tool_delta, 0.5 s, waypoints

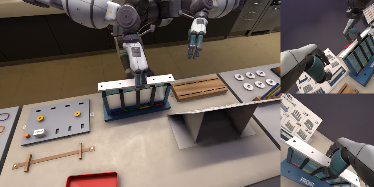R 0 464 449, -4 100 -3, 23 -2 -97, 38, tips 22 29 153, 30 87 155, 6 87 155. L 260 416 592, -7 89 -45, 15 45 88, 31, tips 21 -32 153, 30 -83 155, 6 -84 155. Camera 669, 2 78 63, 100 -2 0

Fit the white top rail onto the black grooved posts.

R499502500500499500485t502527492i500482495m500491497 L500500500t500500500i500500500m500500500
